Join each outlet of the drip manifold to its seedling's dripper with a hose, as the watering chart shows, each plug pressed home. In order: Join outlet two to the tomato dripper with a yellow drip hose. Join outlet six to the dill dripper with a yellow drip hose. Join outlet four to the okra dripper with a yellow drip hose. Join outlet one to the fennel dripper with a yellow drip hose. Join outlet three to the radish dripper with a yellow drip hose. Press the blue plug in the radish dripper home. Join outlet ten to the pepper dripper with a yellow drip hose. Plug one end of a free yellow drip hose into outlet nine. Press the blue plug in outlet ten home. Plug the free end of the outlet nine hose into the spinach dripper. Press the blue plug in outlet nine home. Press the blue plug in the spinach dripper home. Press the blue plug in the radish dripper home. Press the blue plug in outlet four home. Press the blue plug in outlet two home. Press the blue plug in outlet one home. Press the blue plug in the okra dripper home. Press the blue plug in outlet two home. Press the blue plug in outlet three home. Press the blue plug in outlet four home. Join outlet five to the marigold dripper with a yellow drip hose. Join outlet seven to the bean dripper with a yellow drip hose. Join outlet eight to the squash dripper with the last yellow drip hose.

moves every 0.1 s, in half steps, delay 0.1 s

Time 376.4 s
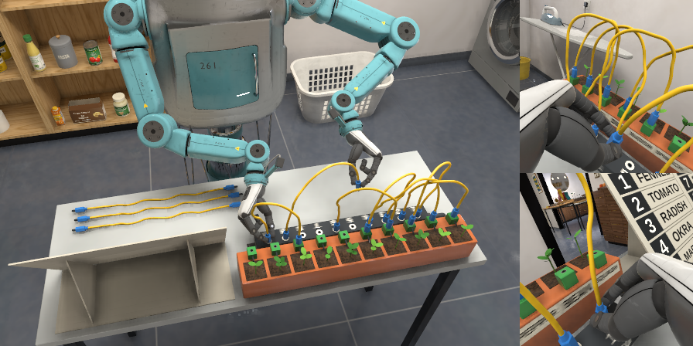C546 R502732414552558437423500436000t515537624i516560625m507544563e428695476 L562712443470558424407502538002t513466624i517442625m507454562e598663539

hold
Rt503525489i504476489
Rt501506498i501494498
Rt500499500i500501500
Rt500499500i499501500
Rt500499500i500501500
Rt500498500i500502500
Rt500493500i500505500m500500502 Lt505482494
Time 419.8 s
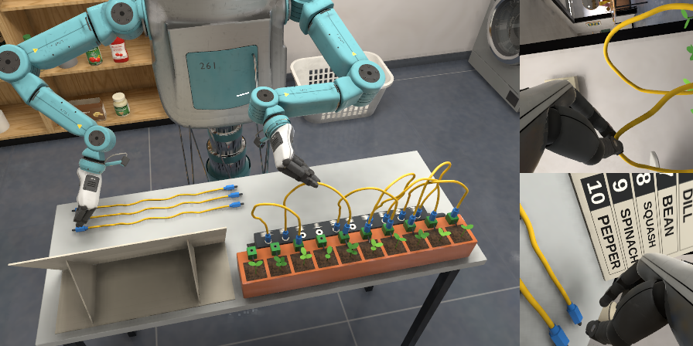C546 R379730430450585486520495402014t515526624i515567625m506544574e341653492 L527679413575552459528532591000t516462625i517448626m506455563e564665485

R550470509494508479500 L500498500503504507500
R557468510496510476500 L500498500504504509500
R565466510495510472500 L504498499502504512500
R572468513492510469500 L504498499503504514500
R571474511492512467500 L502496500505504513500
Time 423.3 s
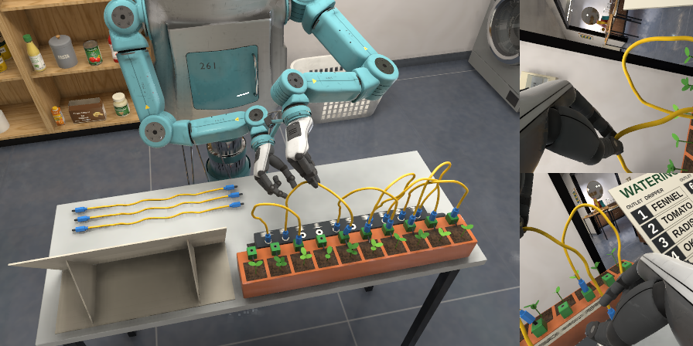C546 R519712433572542444439499421014t515526624i515567625m506544574e429698480 L528679413549576458528532591000t516462625i517448626m506455563e573665491

R533502469500492502500e521470472
R526500477500494502500e515482485
R517498483500496502500
R508500490
R503498495500498500500
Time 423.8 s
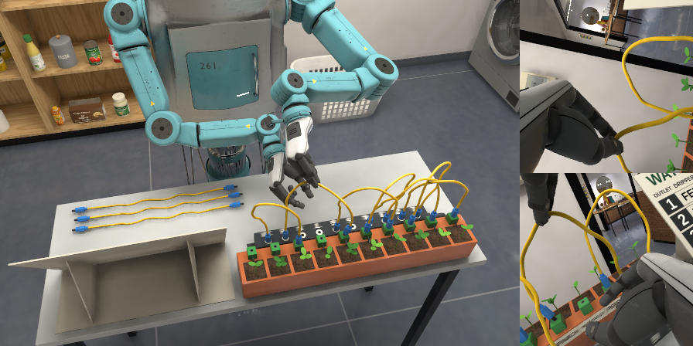C546 R525712427574543447443498418014t515526624i515567625m506544574e433693476 L528679413549576458528532591000t516462625i517448626m506455563e573665491

hold
hold
R507502495
R514502487502498500500e512484490
R521502482502496500500e517476481 L498500500
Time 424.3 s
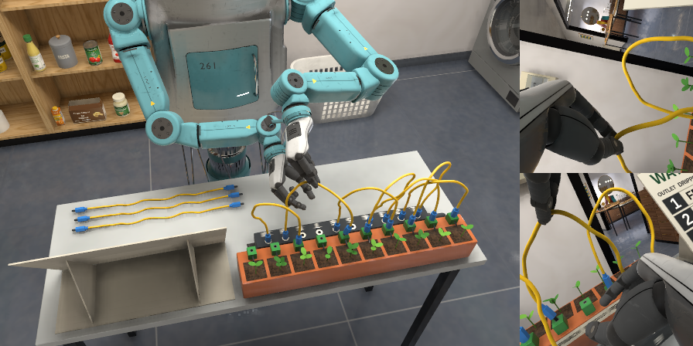C546 R527713426574543449444498417014t515526624i515567625m506544574e434692475 L528679413549576458528532591000t516462625i517448626m506455563e573665491

R524504477500496500500e519478484 L496500501
R525504473500494500500e519482490 L494498501
R527502471500490500500 L494498501
R529504470500490500500 L494498501
R529506470500490500500 L494500503
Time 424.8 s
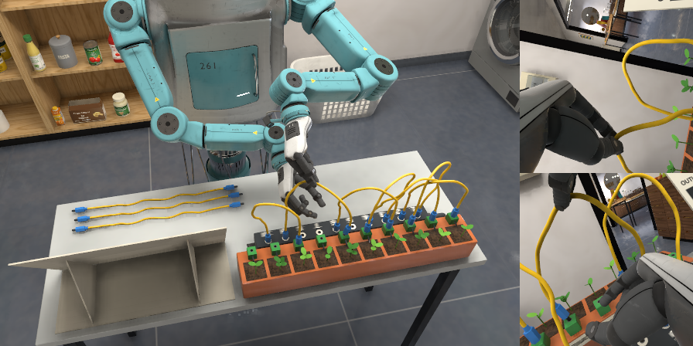C546 R534714419578542454449498414014t515526624i515567625m506544574e440687472 L526679413549576458528532591000t516462625i517448626m506455563e572665491

R527506471500488500500 L494500503
R523504471500488500500 L494500501
R518502476502488500500 L494498501
R514500479502488500500 L496498501
R511498484500490500500
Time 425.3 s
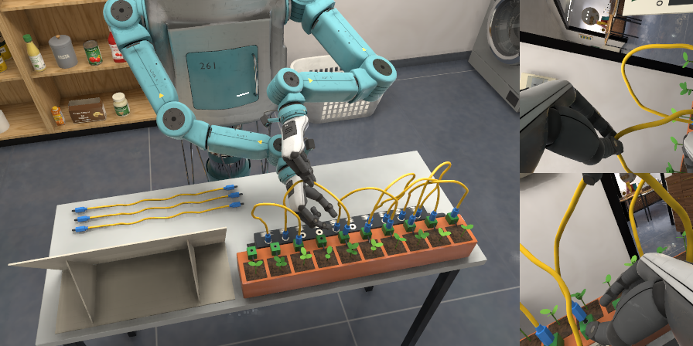C546 R540715412582543462458499409014t515526624i515567625m506544574e443683471 L525678414549576458528532591000t516462625i517448626m506455563e571665490

R508500488500494500500
Li509539475
R502500498
hold
hold
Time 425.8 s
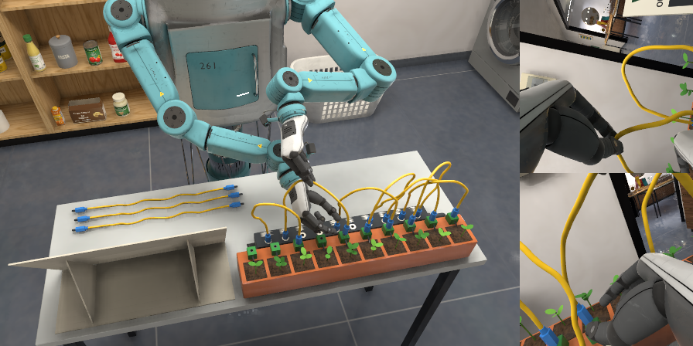C546 R542715410583542465462499408014t515526624i515567625m506544574e444682471 L525678414549576458528532591000t516462625i517448626m506455563e571665490

R506500497500496500500t500501500i500499500
R513500495498490500500t500505499i500496499m500500499
R517500493498488500500t500502500i500499500m500499500
R519500490500488500500t500504499i500496499m500500499
R517498491500490500500t500499500i500501500m500500501
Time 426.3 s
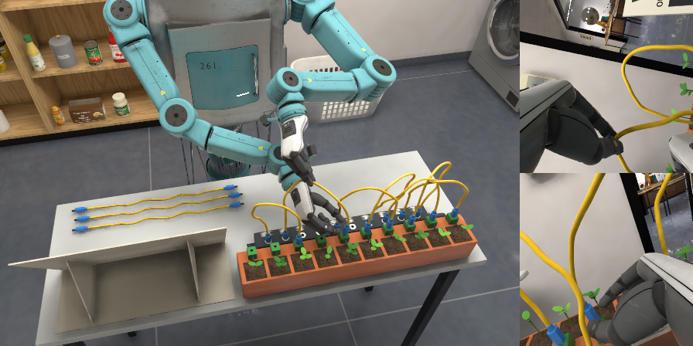C546 R546715409586542472470499405009t515530624i515564625m506543574e446680470 L525678414549576458528532591000t516462625i517448626m506455563e571665490

R515498493500490500500
R511498496500492500500t500498501
R507500497500494500500
R504500497
hold
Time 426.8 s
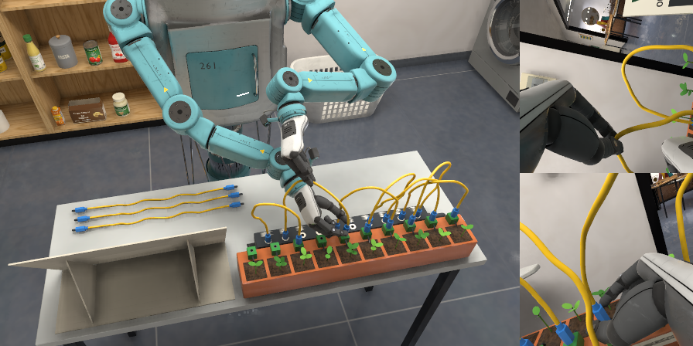C546 R548714408588542477475498403012t515528625i515566625m506544575e448678470 L525678414549576458528532591000t516462625i517448626m506455563e571665490

hold
Rt500504500i500499501
Rt500506500i500497501
Rt500506500i500496500
Rt500505500i500493500
Rt500505500i501493500
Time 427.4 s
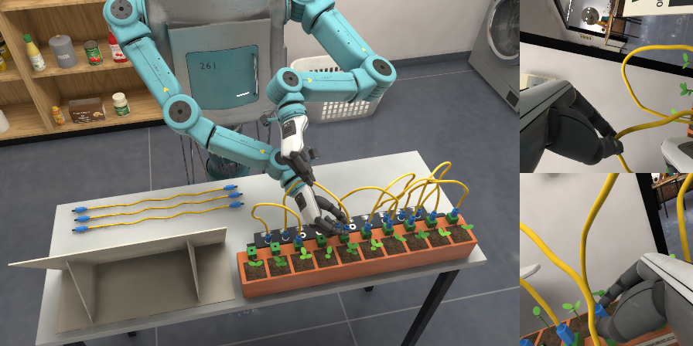C546 R548714408588542477475498403004t515534625i515562626m506544575e448678470 L525678414549576458528532591000t516462625i517448626m506455563e571665490

Rt500501499i500498499
Rt501515494i502486494m500500498
Rt503529487i505473487m500500497
Rt505538480i507465480
Rm500500497
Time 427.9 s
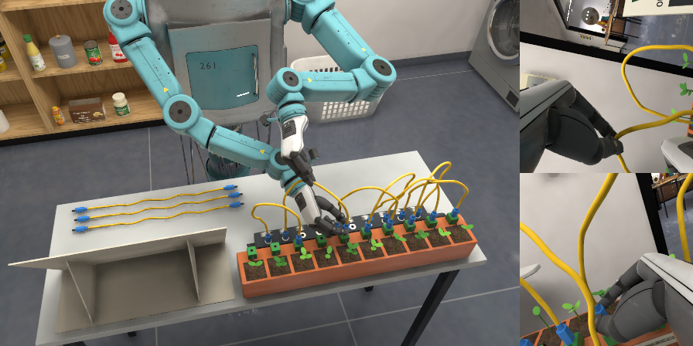C546 R548714408588542477475498403001t515536624i516560625m506544572e448678470 L525678414549576458528532591000t516462625i517448626m506455563e571665490

Rm500500497
Ri507465480m500500497
Rm500500497
hold
Rm500500497 L500502500
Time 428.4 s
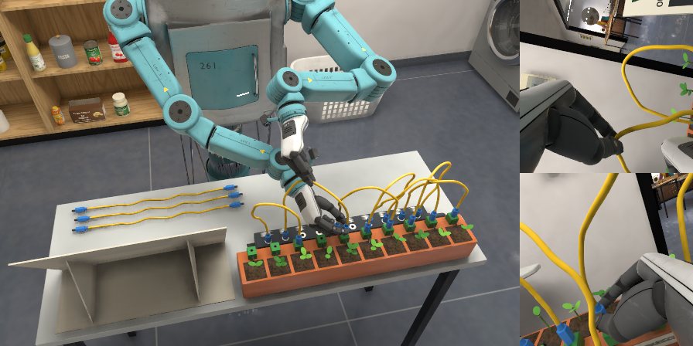C546 R548714408588542477475498403000t515537624i516560625m507544568e448678470 L525678414549576458528532591000t516462625i517448626m506455563e571665490

L502506500
R502502500m500500497 L504508499
R502506500 L504508499
R500508500m500500497 L504506499
R498508500 L502506500
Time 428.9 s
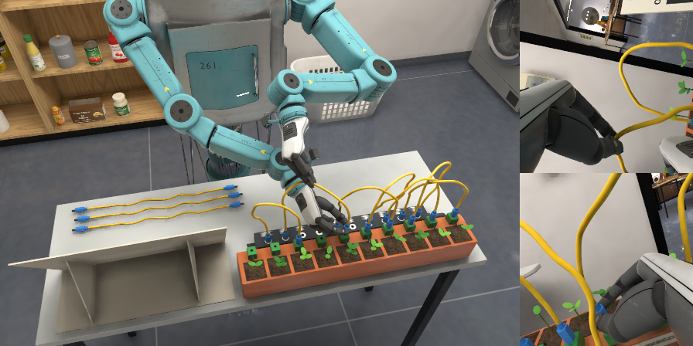C546 R548715408588542477475498403000t515537624i516560625m507544564e449678471 L526680414549576458528532591000t516462625i517448626m506455563e571666491

hold
hold
hold
R500504498
R500508498
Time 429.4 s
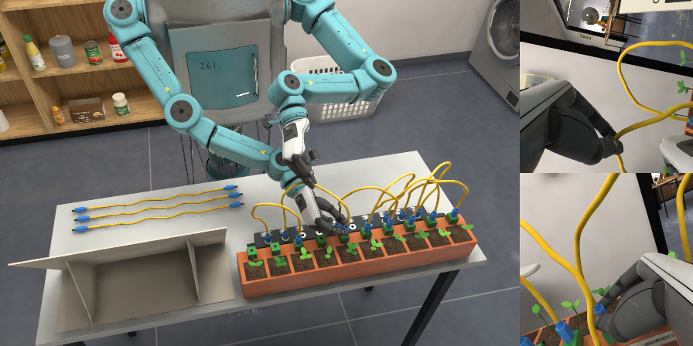C546 R548715408588542477475498403000t515537624i516560625m507544563e449678471 L526680414549576458528532591000t516462625i517448626m506455563e571666491

R500512500
R498514500
hold
R500514500
R500514500
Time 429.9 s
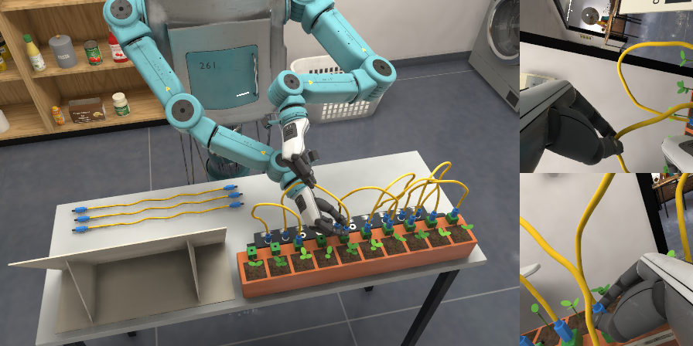C546 R548716408588542477475498403000t516537623i516560625m507544563e450678472 L526680414549576458528532591000t516462625i517448626m506455563e571666491

R500514500500500502500
R500516500
R500514500
hold
R500512500
R500514500
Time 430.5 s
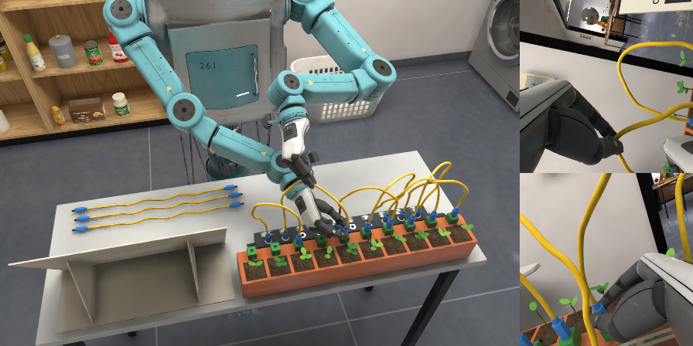C546 R548717408588542477475498403000t517537624i516560625m507544563e450678472 L526680414549576458528532591000t516462625i517448626m506455563e571666491

hold
hold
R500510500
R500504500t503535482m500501500
R500498500
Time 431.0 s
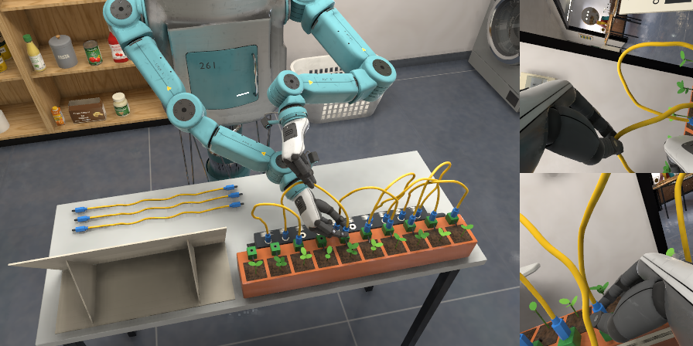C546 R548717408588542477475498403000t517537624i516560625m507544563e450678472 L526680414549576458528532591000t516462625i517448626m506455563e571666491

R500494500
R500490500
R500488500
R502488500
hold
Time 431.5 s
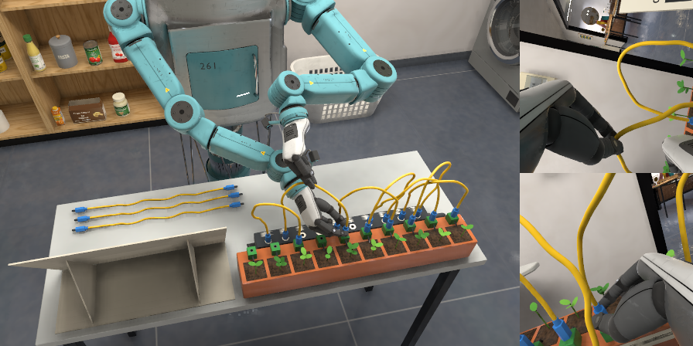C546 R548716408587543477475498403001t514536624i516560625m507545563e449678471 L526680413549576458528532591000t516462625i517448626m506455563e572666491

R500492500
hold
hold
hold
hold
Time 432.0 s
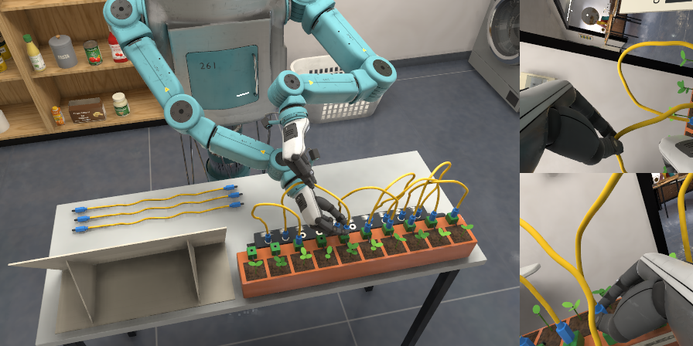C546 R548715408588542477475498403001t515536624i516560625m507545563e449678471 L526680414549576458528532591000t516462625i517448626m506455563e571666491

hold
R498500500
R498494500
R498492500
R500494500
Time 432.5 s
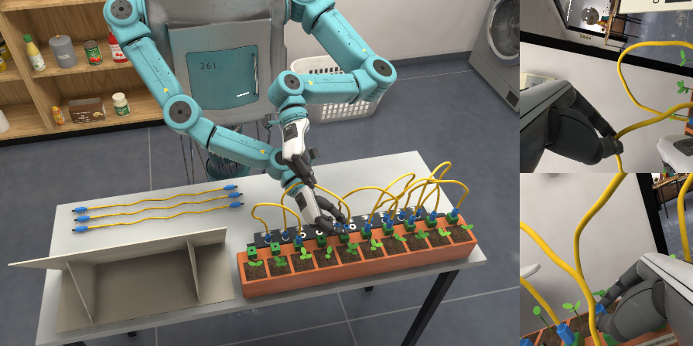C546 R548714408587543477475498403001t515537624i516560625m507545563e448678470 L526680414549576458528532591000t516462625i517448626m506455563e571666491

hold
R500498500
hold
R500500500t506535482
hold
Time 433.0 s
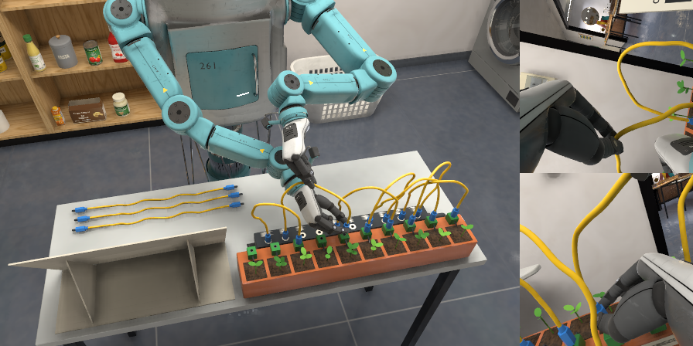C546 R548713408587543477475498403001t515536624i516560625m507545563e448678470 L526680414549576458528532591000t516462625i517448626m506455563e571666491

hold
hold
hold
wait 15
R498500500503500495500
R498502498504500491500
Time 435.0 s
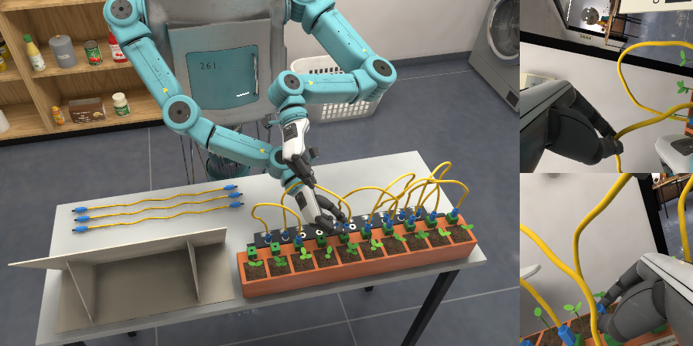C546 R548713408588542477475499403001t515536624i516560625m507545563e447678470 L526680414549576458528532591000t516462625i517448626m506455563e571666491

R500504498
R500506500
R500506502500500498500
R500506500
R500508500
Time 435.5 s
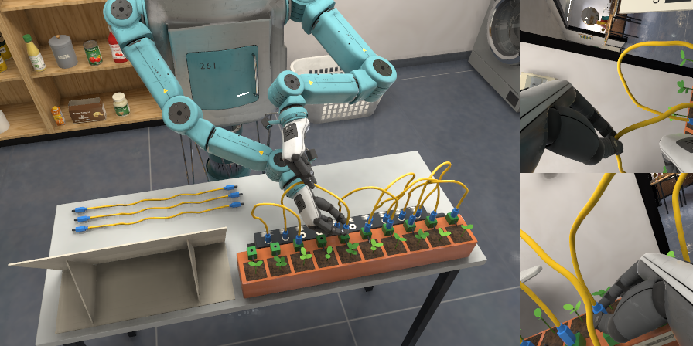C546 R548715408589539477475501403001t515536624i516560625m507545563e448679471 L526680414549576458528532591000t516462625i517448626m506455563e571666491

R500508502
hold
hold
R500506500
R500508500
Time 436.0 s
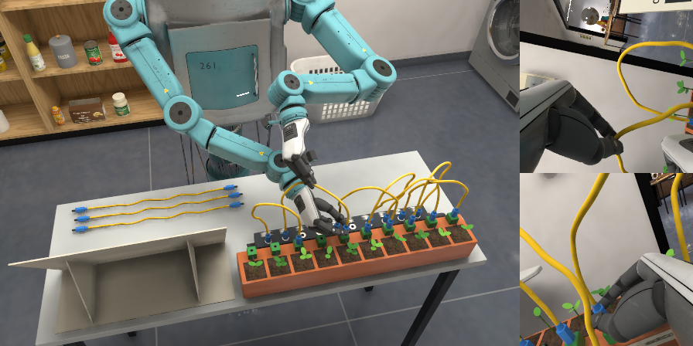C546 R548715408589539477475501403001t516536624i516560625m507545563e448679472 L526680414549576458528532591000t516462625i517448626m506455563e571666491

R500510500
R500512500
R500514502
R498514502
R498514500 L502502500
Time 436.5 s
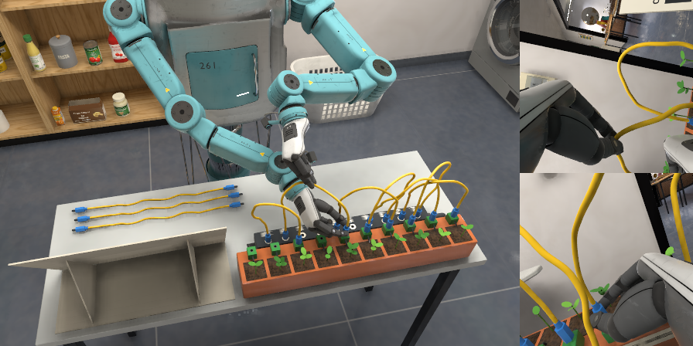C546 R548716408590538477475500403001t516537624i516560625m507545563e449679472 L526680414549576458528532591000t516462625i517448626m506455563e571666491

R500514500
R500512502
R500512502
R500514500
hold
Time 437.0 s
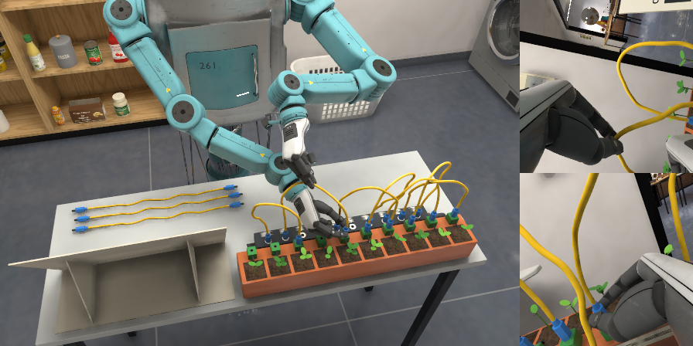C546 R548717408590538477475500403001t517536624i516560625m507545563e450679473 L526680414549576458528532591000t516462625i517448626m506455563e572666491

R500514502
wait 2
R500510500
R500506500
R500500502
R500494502
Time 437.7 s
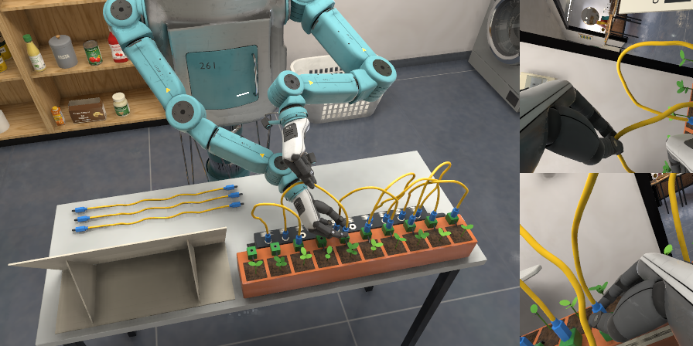C546 R548717408589539477475501403001t516537624i516560625m507545563e449679473 L526681414549576458528532591000t516462625i517448626m506455563e572666491

R500490502
R500488500
hold
R500494500
R500498500
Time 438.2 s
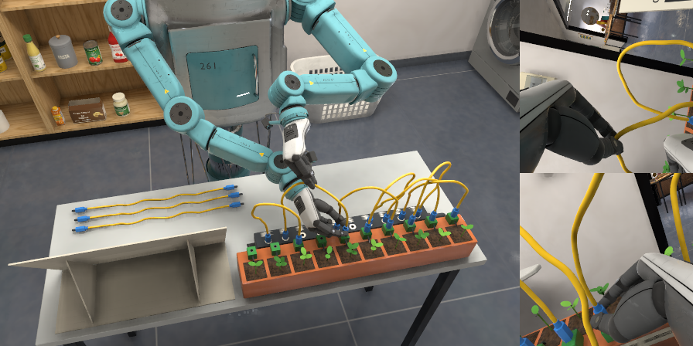C546 R548716408589539477475501403001t514537624i516560625m507545563e448680472 L526680414549576458528532591000t516462625i517448626m506455563e572666491

hold
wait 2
R500500500
hold
L500500500
hold
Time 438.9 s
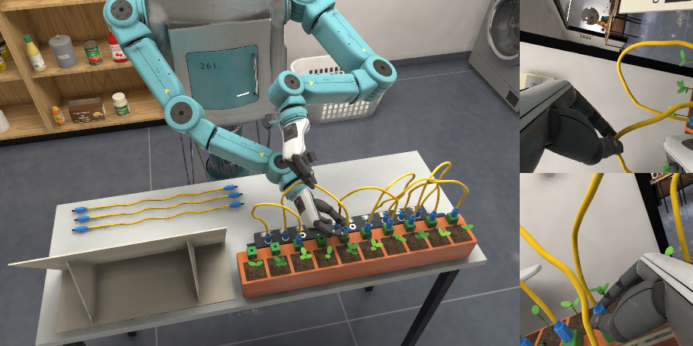C546 R548716408589539477475501403001t515536624i516560625m507545563e449679472 L526680414549576458528532591000t516462625i517448626m506455563e572666491

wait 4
Rt504525489i505474488 Lt505461478i509538476
Rt501508498i501492498 Lt503472487i505526486m500500503
Rt500499500i500501500 Lt501494497i501503497m500502507
Rt500499500i500501500 Lt500509500i499487500m500500508
Rt500499499i500501499 Lt499511500i498487499m500500506
Rt500498500i500502500 Lt499513500i498487499m500499504
Rt501494500i500505500m500500502 Lt499506500i499494500
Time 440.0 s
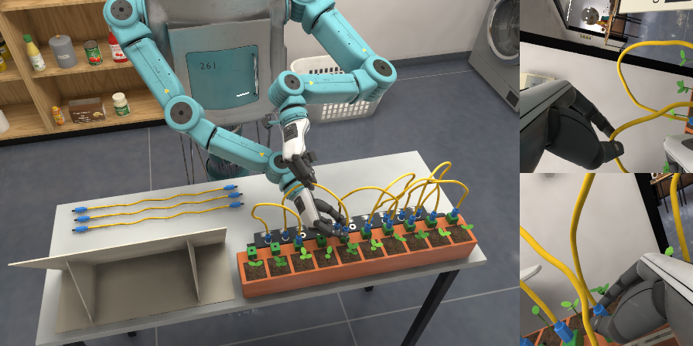C546 R548716408589539477475501403005t514533624i515563625m507545563e449679472 L526681414549576458528532591011t515471624i515435625m506456572e572666491

Rt501493500i500505500m500498504 Lt500501500i500499500m500500502
Rt501495500i500502500m500499507
Rt500498500i500499500 Lm500501501
Rm500500503 Li500501500
Rm500500502
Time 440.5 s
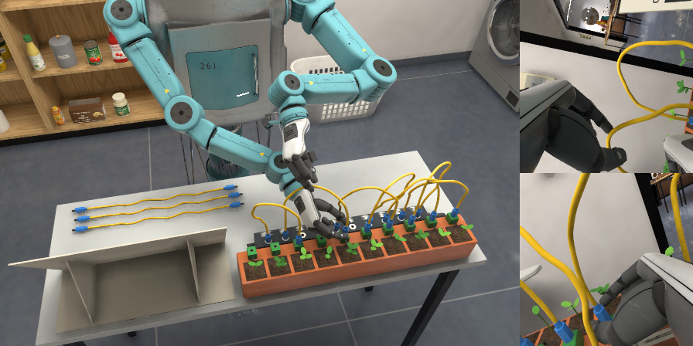C546 R548716408589539477475501403013t515527624i515566625m507544569e449679472 L526681414549576458528532591013t515473624i515433625m506456574e572666491

Rm499500502 L498498500
R494500501500502502500 L496492503
R489498504499506504500m500500502 L493484503
R483498505497510505500m500500502 L491482504
R479498510499512504500m500500502 L491484504
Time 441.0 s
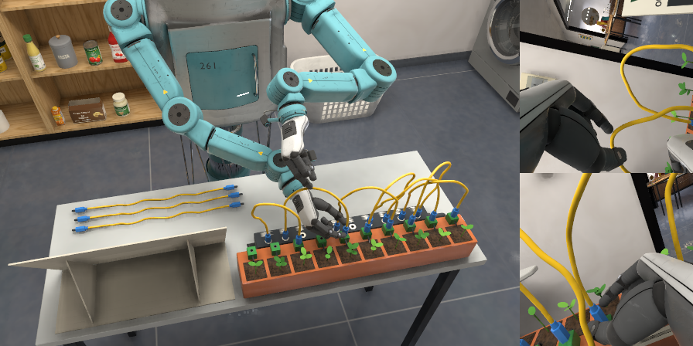C546 R545716408587541472470499405012t515527624i516566625m506543573e447681472 L524678414549576458528532591012t515472624i515434625m506457574e571665490

R474498515499516504500m500500502e481512495 L493486503
R470496526498520502500e479510496 L493486503
R465492539500524500500e478518500 L493486507
R461490552500524500500 L494486509
R450488560500522500500 L496488509
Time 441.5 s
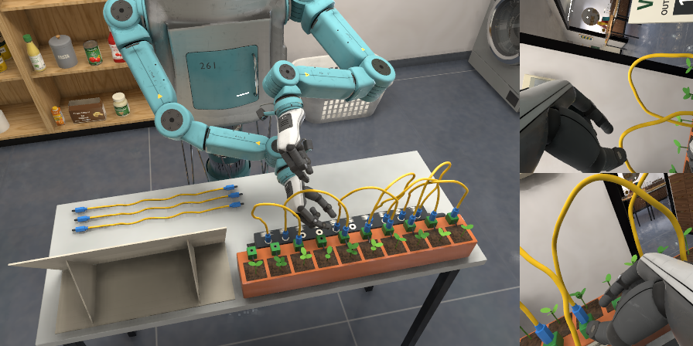C546 R535714418579542456452498412012t515527624i516566625m506543574e440686472 L523674416549576458528532591012t515472624i515434625m506457574e570664488

R441488566500520500500 L495488507
R430490570500520500500e454536515 L496490509
R422492570500518500500e448536518 L498492511
R416496565500514500500e442540525 L500492510500498502500
R413498555500512500500e437536524 L500490510
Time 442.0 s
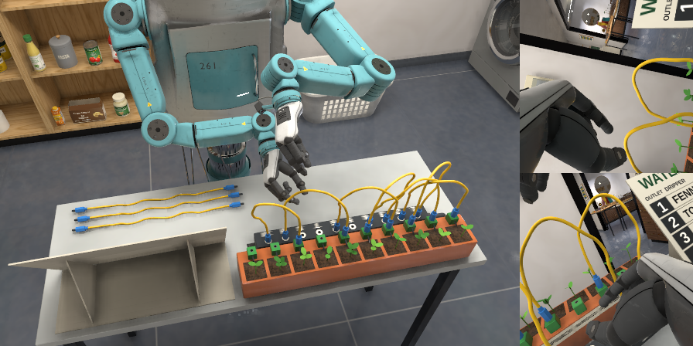C546 R517712434572543445440499420012t515527624i516566625m506543574e427696477 L522672418549577458527532591012t515472624i515434625m506457574e570663488

R406498540500508502500e424530520 L498492513502498500500
R401498527501502506500 L498492513
R399496515500498512500e405516516 L496492513502496500500
R400496507501496518500e403508514 L499492514
R397500503504494522500e401492504 L499492514504496499500
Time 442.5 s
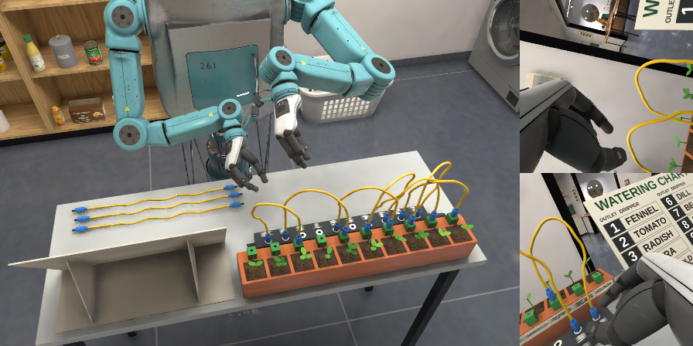C546 R488712442567551446440494420012t515527624i516566625m506543574e403702482 L522669422550577461525531592012t515472624i515434625m506457574e569662487

R396502499505492526500e399476493 L501492514504496499500
R398504497506490529500e402466490 L499494514502496500500
R401502492506490533500e408458489 L499494516502496500500
R402502488508490533500e411448490 L499494516504494501500
R404504486508490533500e411442494 L499494518504494501500
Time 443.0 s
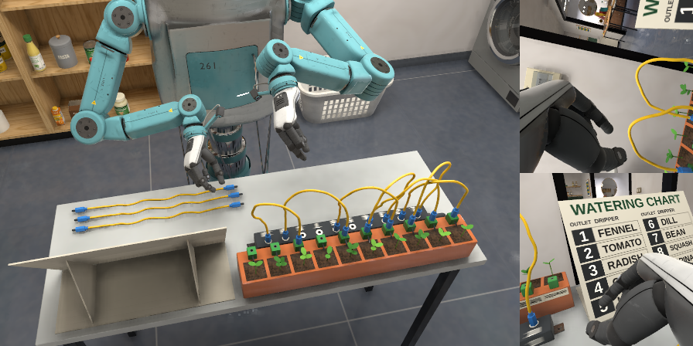C546 R462713441556570454450485415012t515527624i516566625m506543574e377692480 L522668426551578465522528593012t515472624i515434625m506457574e568661486

R410506488508490533500e420440499 L499494518504494499500
R419504491509488535500e433442500 L499494516504494499500
R427504491509488535500e443444501 L497496517
R433506490508488533500 L493500518502496500500e497488493
R435508488506488533500 L485504519504496499500e505444485
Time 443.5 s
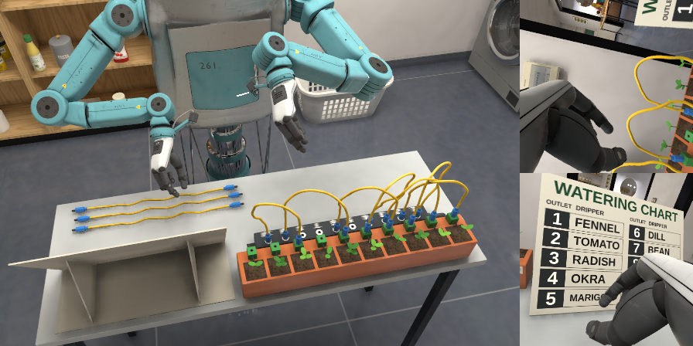C546 R438715439533588467467478408012t515527624i516566625m506543574e359676480 L520667432553579469517525595012t515472624i515434625m506457574e566660484

R437510488508486533500 L483508519506494501500e511408482
R439510487509488535500 L483514519506490501500e501412482
R439510491509488535500 L475522521506490501500e482426479
R439510491508488533500 L465526521506490501500e467432476
R439508491508488533500 L461528520506490501500e456440474
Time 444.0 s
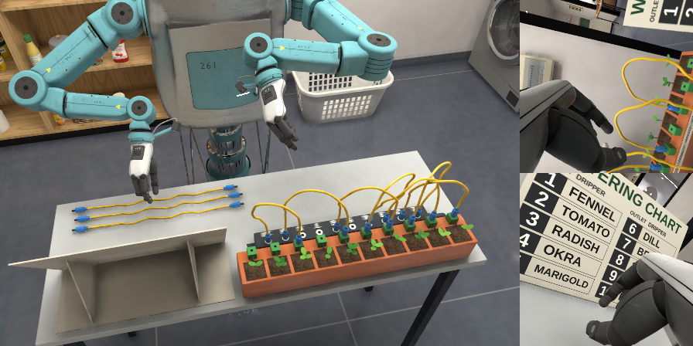C546 R420718436507597476485477404012t515527624i516566625m506543574e350664483 L514672438555580478509521597012t515472624i515434625m506457574e563638479

R439510491508488533500 L461532518508490500500e450456475
R439514489508488533500 L461536518508490500500e447470477
R437514488507488535500 L458536516506490501500e443478478
R433516488507488535500 L458538516506490501500e443488480
R430518487508488533500 L460540516506490501500e446500484
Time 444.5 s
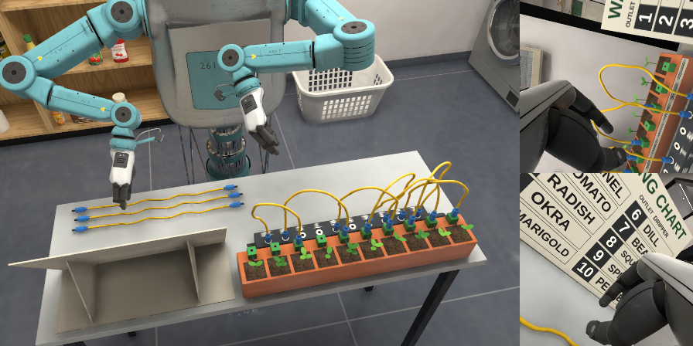C546 R404722434480596482501482402012t515527624i516566625m506543574e345657486 L504681443557581487501515599012t515472624i515434625m506457574e548631473

R430518485508488531500 L462542513506492501500e446504486
R435520488506490531500 L460552514506492501500e447514488
R439522489506490529500 L459560510506492501500e447530490
R444522486507490525500 L459564510506492501500e452546493
R449522487506492521500 L461570511506492501500e454558494
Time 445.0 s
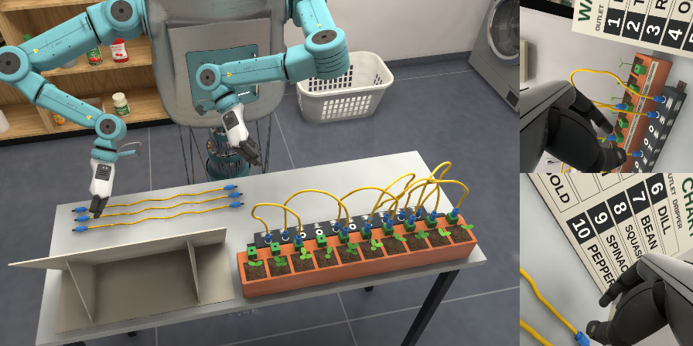C546 R386727431456589485515491402012t515527624i516566625m506543574e342653489 L493695446557582496493510599012t515472624i515434625m506457574e534637470

R455518490503494518500 L463572507504492501500e457562500
R460516493503494516500 L464572505504492501500e460566505
R466514494503494514500 L464570505504494501500e463566509
R475512495502496512500 L468566504502496502500e468566512
R487506496 L474558503502496502500e474560515
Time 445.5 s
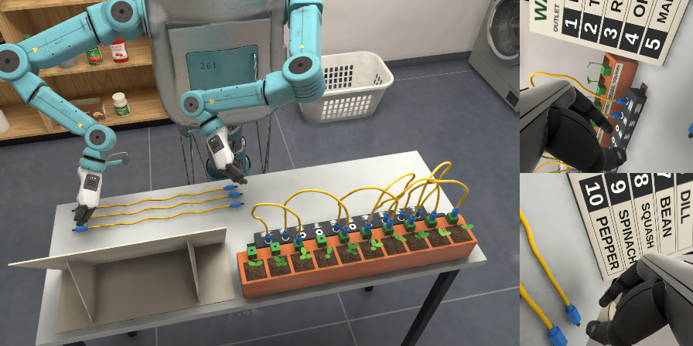C546 R375731429444582486522498402012t515527624i516566625m506543574e342653491 L483716448557582504485505599012t515472624i515434625m506457574e522654471

L480550502502496502500e479552518
L482544501e483548517
L484540501500498500500e485544517
L488536500502498500500e487542519
L490532500e489538518
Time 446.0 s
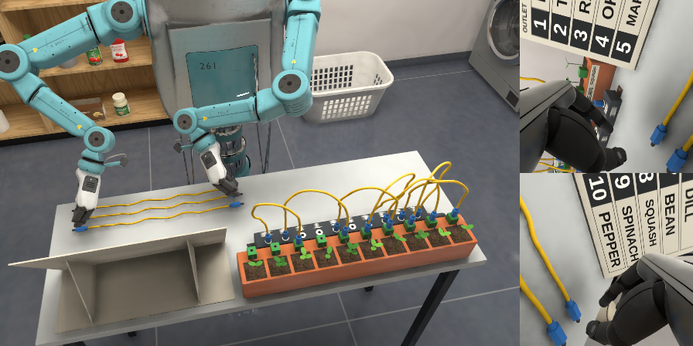C546 R375731429444582486521498402012t515527624i516566625m506543574e342653491 L479726449557582507483503598012t515472624i515434625m506457574e517667476

R500500500 L490530502e491530516
L494526499e492524512
L498514498
hold
hold
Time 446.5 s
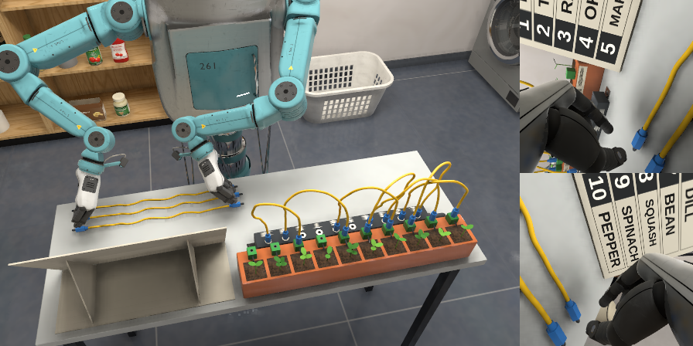C546 R375731429444582486521497402012t515527624i516566625m506543574e342653491 L478731449557582507483503598012t515472624i515434625m506457574e516672479

L500500500
L500500500500498502500i500499500
L502498500499496504500t500496499i500504499
L506494499495496505500t500499500i500501500e515508503
L510492498491496508500t500495499i500504499
L512490500492494510500t501491498i501508498m500500497
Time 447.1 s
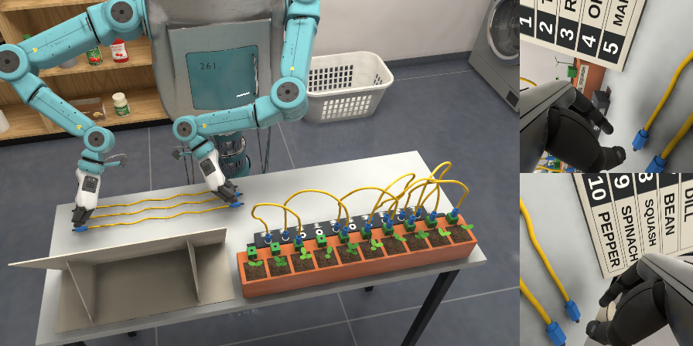C546 R375731429444582486521497402012t515527624i516566625m506543574e342653491 L479730448553585506480506598009t515470624i515435625m506457574e518674479

L514488499490492512500t501487497i502512497e526492495
L514486499486490515500t500504501i500497501m500500501e527486491
L516486499485488515500e531486490
L520486498485488517500e533488492
L522484496483486519500i499497501e538490497
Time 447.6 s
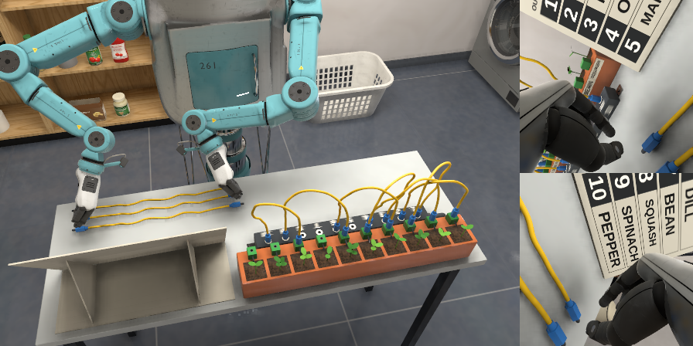C546 R375731429444582486521498402012t515527624i516566625m506543574e342653491 L482727448540592500469514594009t515470624i516436625m507457574e526671477

L524484496482484522500e541496500
L526488495480484522500e543502504
L529490494480484522500
L529494494478484522500
L530498496478484524500
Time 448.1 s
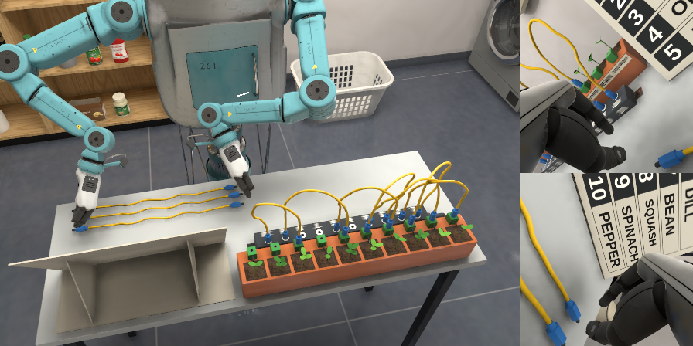C546 R375731429444582486521497402012t515527624i516566625m506543574e342653491 L489724446521597486452522585010t515471624i515435626m507457574e538672479

L530500496480484524500
L534498496480484522500
L536500497478484522500
L538502497478484524500e547508522
L538502495478484524500
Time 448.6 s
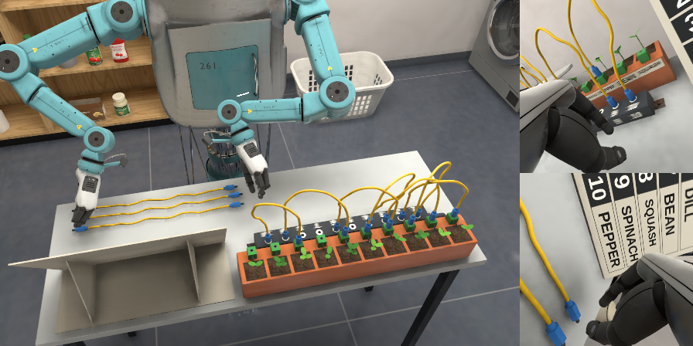C546 R375731429445582486521497402012t515527624i516566625m506543574e342653491 L497724444502595469435525572010t515471624i515435626m507457574e551675484

L538504495478484522500
L537506493480484522500
L537508491480484524500
L537508491478484524500
L535508489478484522500
